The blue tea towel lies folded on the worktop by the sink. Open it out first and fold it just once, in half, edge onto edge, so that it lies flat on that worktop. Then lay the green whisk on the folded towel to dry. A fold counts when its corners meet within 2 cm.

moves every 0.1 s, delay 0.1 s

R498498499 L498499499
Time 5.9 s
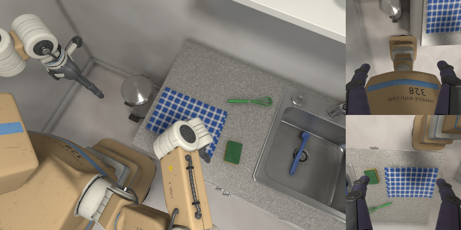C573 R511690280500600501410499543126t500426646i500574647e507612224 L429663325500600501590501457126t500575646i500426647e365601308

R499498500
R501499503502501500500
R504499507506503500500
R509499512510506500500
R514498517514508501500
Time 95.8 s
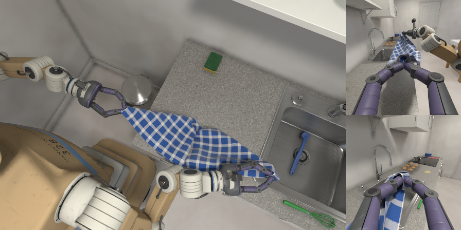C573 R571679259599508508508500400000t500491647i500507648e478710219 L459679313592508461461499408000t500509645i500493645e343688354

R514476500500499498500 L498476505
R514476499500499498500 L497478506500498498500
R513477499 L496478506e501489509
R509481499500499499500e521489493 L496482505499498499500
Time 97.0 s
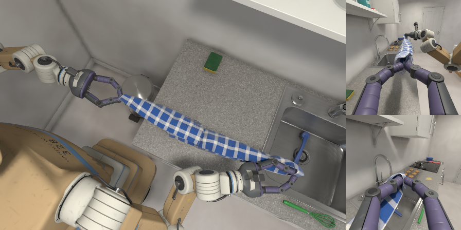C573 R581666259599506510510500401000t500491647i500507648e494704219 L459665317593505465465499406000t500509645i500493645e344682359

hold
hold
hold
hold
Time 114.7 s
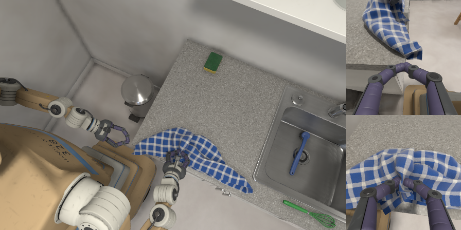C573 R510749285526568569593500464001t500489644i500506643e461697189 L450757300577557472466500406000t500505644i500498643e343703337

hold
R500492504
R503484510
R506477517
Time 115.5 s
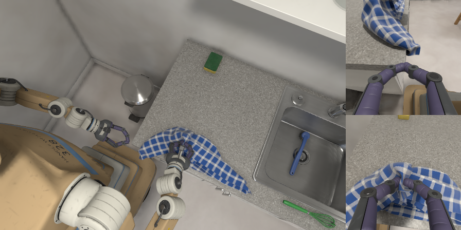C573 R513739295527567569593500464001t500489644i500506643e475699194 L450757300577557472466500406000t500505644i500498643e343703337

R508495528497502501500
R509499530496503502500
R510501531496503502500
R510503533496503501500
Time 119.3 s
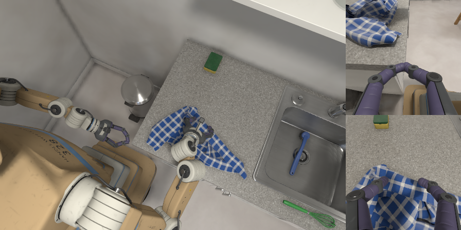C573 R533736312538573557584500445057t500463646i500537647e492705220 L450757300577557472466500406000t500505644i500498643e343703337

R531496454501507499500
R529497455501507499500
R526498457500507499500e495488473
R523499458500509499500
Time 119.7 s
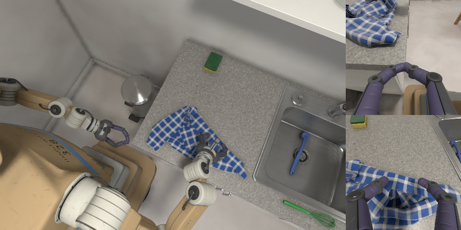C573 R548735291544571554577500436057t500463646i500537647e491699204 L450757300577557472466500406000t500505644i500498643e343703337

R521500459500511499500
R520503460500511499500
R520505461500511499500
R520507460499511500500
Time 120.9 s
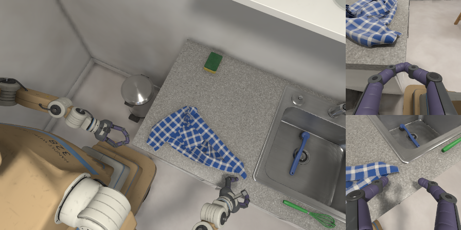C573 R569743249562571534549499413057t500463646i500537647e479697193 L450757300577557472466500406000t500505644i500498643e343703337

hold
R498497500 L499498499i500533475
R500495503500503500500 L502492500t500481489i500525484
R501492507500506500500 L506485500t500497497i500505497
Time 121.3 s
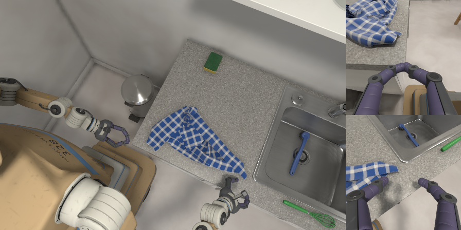C573 R569743249562571533548499412057t500463646i500537647e479697193 L450757300577557472466500406000t500505644i500498643e343703337

R502490512500510500500 L511476501t500512502i500486503
R503487515500513499500 L514470501t500509501i500488503
R503486515500515499500e503515525 L517470501t500516502i500480503
R503485516500515499500e503517530 L520471500t500506501i500491502
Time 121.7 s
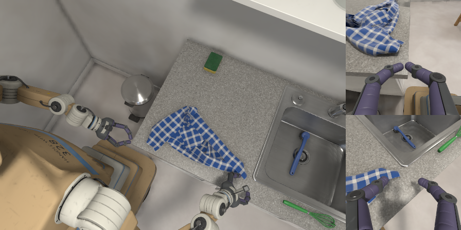C573 R570740253565571525537499407057t500463646i500537647e481700197 L455748301577557472466500406006t500513645i500490645e347701339

R503485516500515500500 L521475500t500513500i500485500
R503485516500515500500 L520477500500501499500t500505500i500495500
R503484516500515500500 L522478499499502498500t500508500i500491500e524487503
R503484516500515500500t500501500i500498500 L524479499499502498500
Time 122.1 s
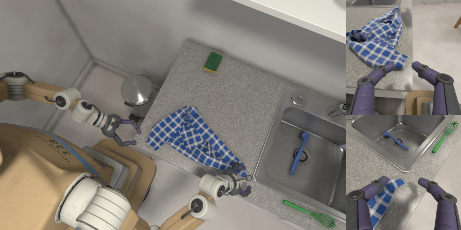C573 R572735259569571511516500401057t500463646i500537647e484705207 L463738301578556472465500406034t500526646i500475646e356698340

R503485517500515500500i500499500 L527481498499503498500t500504500
R502487516500514499500 L527483499499503497500
R502488512500512499500 L523487499
R501490508500509500500 L516491498499501498500
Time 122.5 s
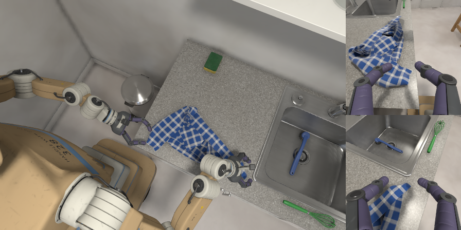C573 R574729266570571496494500400056t500464646i500536647e499698211 L475731300578553468462500408043t500530646i500471647e366692340

R500493504e511496510 L508495498
hold
hold
hold
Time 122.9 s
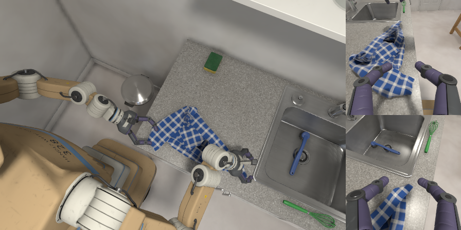C573 R574727268569571490486500401056t500464646i500536647e504696214 L480729300579552466461500408044t500531646i500470647e370691339

R499499500
R499503500e501504502 L499504499e503502500
R499510499e502510502 L498511499e503509500
R498518499e503517502 L498518499e502517500
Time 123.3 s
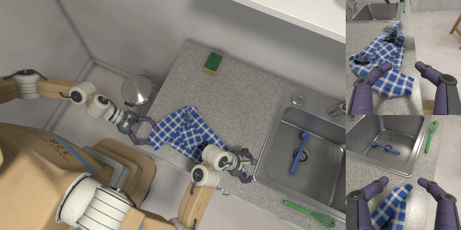C573 R575729268570571490487500401056t500464646i500536647e504697214 L480730300579552466461500408044t500531646i500470647e370692339

R498524499e503520502 L498524499e502522498
R498524500e502521502 L499525499e502523498
R499521500e502521503 L498522499e502522498
R499518500e502520503 L498519500e502520499
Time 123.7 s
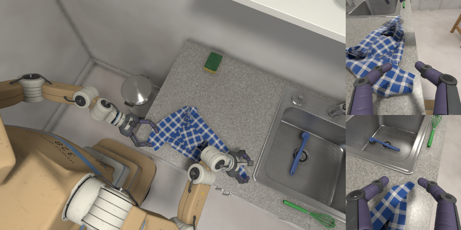C573 R574738268570571490487500401056t500464646i500536647e505704214 L480739300579552466461500408044t500531646i500470647e370700338

R498517499e502520503 L498518500e502519500
R498519499e502521503 L498520500e502520500
R499519500e502521503 L498519499e502520500
R499517500e503520503 L499518499e502520500
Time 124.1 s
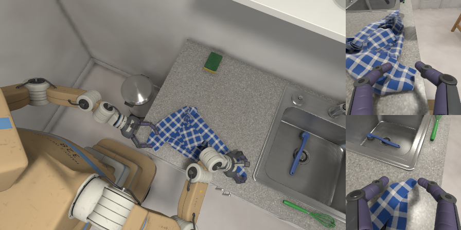C573 R574746268570571490487500401056t500464646i500536647e506712215 L480748300579552466461500408044t500531646i500470647e370708339

R499512499e505519503 L499513500e503519501
R498506499 L499506500
hold
hold
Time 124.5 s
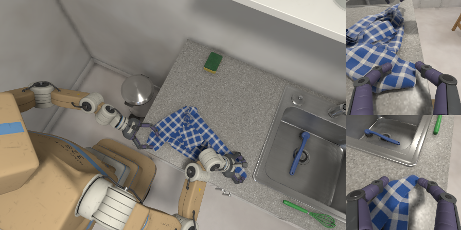C573 R575752268570571491487500401056t500464646i500536647e507719215 L480754300579552466461500408044t500531646i500470647e370716339

hold
hold
R499505499 L500505502
R499510499 L502510505
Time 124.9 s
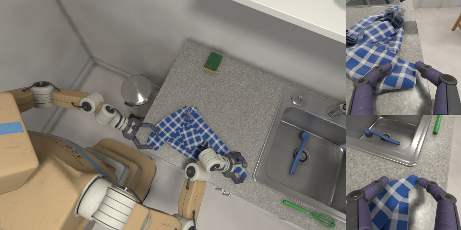C573 R575752268570571490487500401056t500464646i500536647e507718215 L480754300579552466461500408044t500531646i500470647e370716339

R499513499 L502511504
R499511499 L501509501
R498506499 L500506500
hold
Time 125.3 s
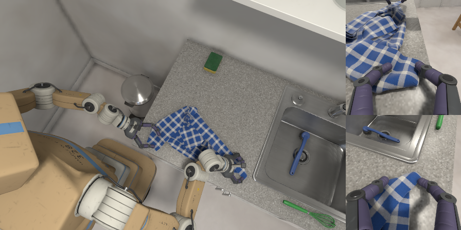C573 R575757268570571490487500401056t500464646i500536647e505721216 L481758301579552466461500408044t500531646i500470647e371716338

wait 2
Li500499500
R499499500
L498500499
R498500500 L498501499
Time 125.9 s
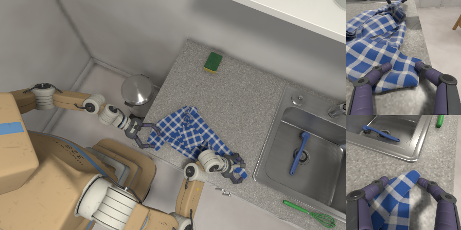C573 R575758268570571490487500401056t500464646i500536647e504721216 L481759301579552466461500408044t500531646i500470647e371716337

R498500499 L498501500
R498500499 L499501500
R499500500 L499501500
R499501500 L499501499
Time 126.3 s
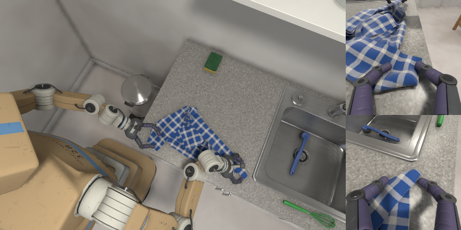C573 R575759268570571490487500401056t500464646i500536647e504721216 L481760301579552466461500408044t500531646i500470647e371717337

L498501499
R498501499
hold
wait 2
L499501500500500501500
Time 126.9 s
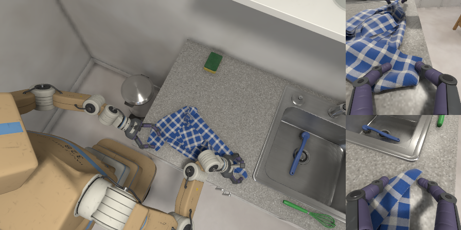C573 R575759268570571490487500401056t500464646i500536646e504722217 L481760301579551466461500408045t500531646i500469646e371717337

hold
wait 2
Rt500505500i500495500 Lt500495499i500506499
R498500499 Lt500484496i500522494
L498500499t500475491i500535486
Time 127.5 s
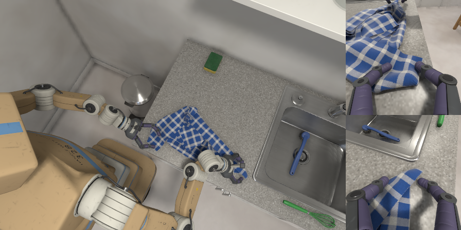C573 R575759268570571490487500401055t500464646i500536646e504722217 L481760301579552467461500408043t500530646i500470646e371717337

Rt500501500i500499500 Lt500476491i500535485
Rt500511498i500484497 Lt500487496i500518494
R498499499t500521494i500469491 Lt500496501i500504502
Rt500528490i500460484 L499499500t500499502i500500503
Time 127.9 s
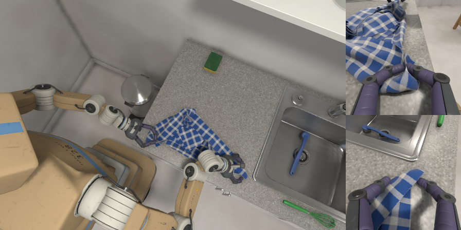C573 R575759268570571490487500401047t500469646i500532646e504722216 L481760301578552467461500408000t500511641i500494639e371717337

R498499500t500519494i500476491 L499500500i500499502
R498499500t500506500i500495501 L498501499t500499501i500498502
R499499500t500498504i500506506 Lt500500501i500497502
R499500499t500493504i500513507 L498500500t500501501i500496502
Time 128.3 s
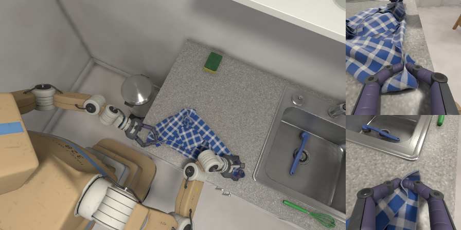C573 R575760268570571490487500401000t500489642i500505640e504722217 L481760301579552466461500408001t500511644i500493643e371717337

Rt500495504i500512506 Lt500501501i500496502
Ri500507503 L499501500t500502501i500496502
R499501500t500497502 Li500496502
Rt500496501i500503501 Lt500502501i500495502
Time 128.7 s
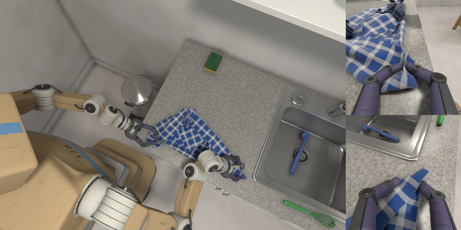C573 R575759268570571491487500401011t500487644i500514645e503722217 L481760301579552466461500408004t500512644i500491644e371717337

R499501500t500492501i500506501 L499500500t500506501i500492502
R499500499t500489502i500509502 Lt500509502i500489503
Rt500489502i500509502 Lt500509501i500489503
Rt500490502i500509502 Lt500507501i500489503
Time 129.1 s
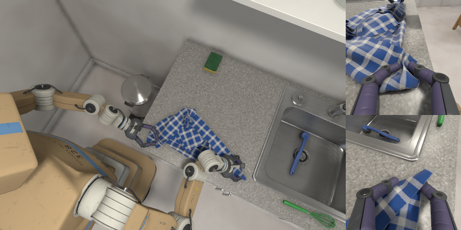C573 R575759268570571491487500401022t500480645i500519646e504722217 L481760301579552466461500408018t500519646i500485645e371717337

R498500499t500492501i500509501 Lt500505500i500490502
Rt500493501i500509501 Lt500504500i500491502
Lt500502500i500491502
Rt500503501i500497501 Lt500496500i500501501
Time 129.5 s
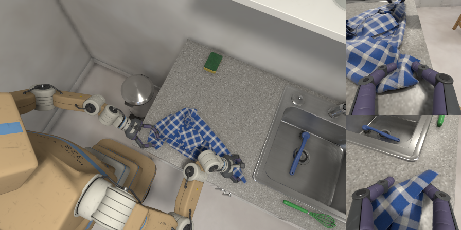C573 R575759268570571491487500401035t500474646i500525646e504722217 L481760301579552466461500408029t500525646i500479646e371717337

Rt500504500 Li500503501
R498499499t500512500i500489500 L499500500t500489500i500504500
R499500499t500507498i500491497 Lt500495500i500505500
R499500500t500516494i500475490 Lt500495500i500505500
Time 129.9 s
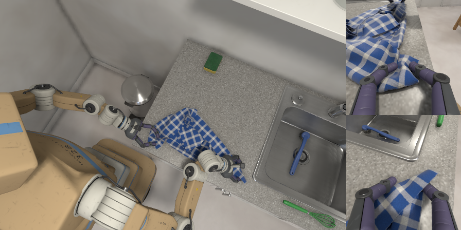C573 R575759268570571490487500401023t500481646i500520647e504722216 L481760301579552467461500408018t500517646i500482647e371717337

Rt500523488i500465481 Lt500498500i500505500
Rt500523489i500469483 Lt500495500i500505500
Rt500512495i500483492 Lt500495500i500505500
Rt500506498i500491497 Lt500495500i500505500
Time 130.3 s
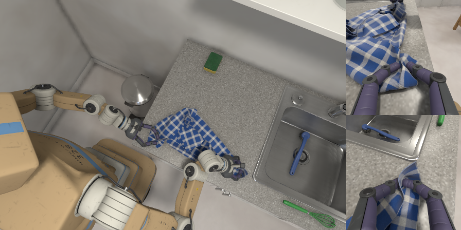C573 R575760268570571490487500401000t500491642i500505641e504722217 L481760301579552467461500408009t500512646i500486647e371717337

R499499500t500505499i500494499 Lt500495500i500505500
R499500500i500493498 Lt500495500i500505500
Lt500494500i500506500
R498501499t500509496i500488495 Lt500494499i500507499
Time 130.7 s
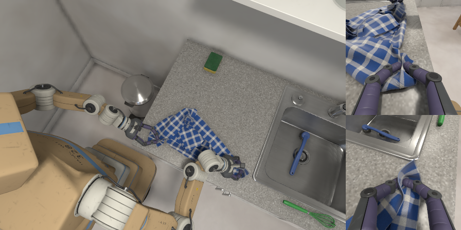C573 R575760268570571491487500401000t500490643i500505642e504722217 L481760301579552467461500408001t500507647i500489648e371717337

Rt500512494i500484492 Lt500494497i500509496
R498500499t500515493i500481490 Lt500483491i500525487
Rt500517491i500478487 Lt500474485i500537477
Rt500520490i500475485 L498500499t500471482i500540473
Rt500521489i500473483
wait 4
R499493497 L496493500
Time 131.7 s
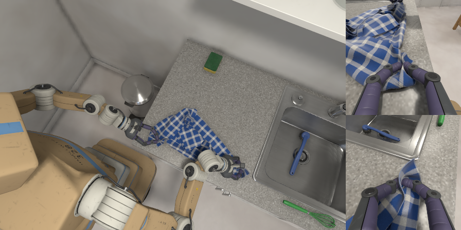C573 R575760268570571491487500401000t500492644i500504642e504722217 L481760301579552466461500408000t500506647i500490647e371717337

R500484494 L492484500
R499473488t500518490i500476485 L482474500
R497469482t500513494i500483492 L473471500
R497478486t500509496i500489495 L479480500
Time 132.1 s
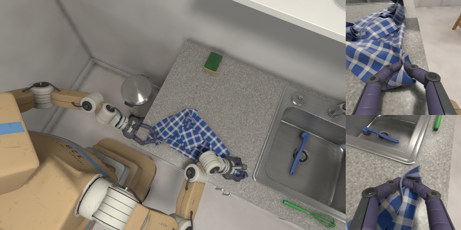C573 R575753265570571491487500401000t500492644i500505642e505719212 L476753302579552467461500408000t500506647i500490647e366717341

Rt500511495i500485493 L491491499
R500498499t500511495i500486493
Rt500508497i500490496
L498499500
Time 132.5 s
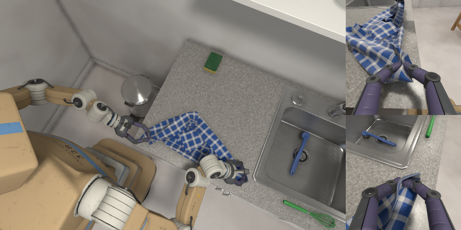C573 R575749262570571490487500401000t500491644i500505643e505719212 L473750302578552467461500408000t500506647i500490647e365717342

Rt500509496i500489495
R497497499
hold
hold
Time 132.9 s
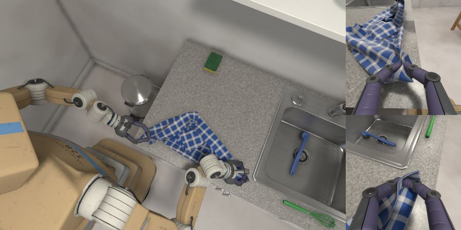C573 R575749262570571490487500401000t500491645i500505644e505718211 L473750302578552466461500408000t500506647i500490647e364717342

hold
R498495494500500497500 L494495499500500499500
R497491488499498494500 L489490500499500497500
R496486481499496490500 L482485500498500495500
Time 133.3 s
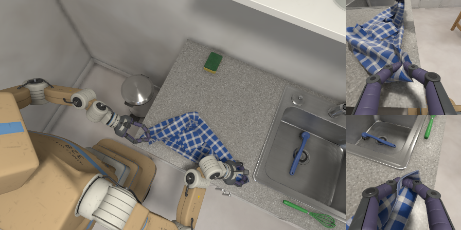C573 R575748261572569490487500401000t500491645i500505644e505718210 L472749302579551466461500408000t500506647i500490647e364717343

R496484477499496488500 L478482500498500494500e479503509
R496481475499495486500t500510495i500487494 L476480501497500494500
R497482478499495487500t500513494i500483492 L477482501497501494500
R497485482499496489500t500516492i500480489 L481485501498501495500
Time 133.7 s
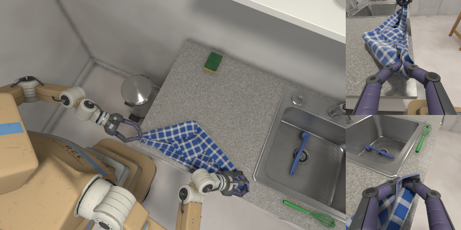C573 R574741251583556495494500400000t500491645i500505644e508704196 L463741302583544465461500408000t500506647i500490647e355719346

R497489488499497492500t500518490i500477486 L487489501498500497500
Rt500520488i500473483 L493493501499500498500
R499497497t500522487i500470481
Rt500520489i500473484 L498498499
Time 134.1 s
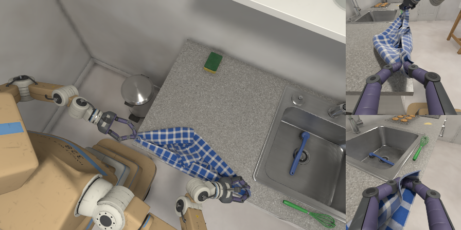C573 R573738248588548499499500400000t500492644i500504643e520682198 L459738303584540464461500408000t500506647i500490647e348720347

Rt500514493i500481490
Rt500509496i500489495
L498499500
hold
L498499500
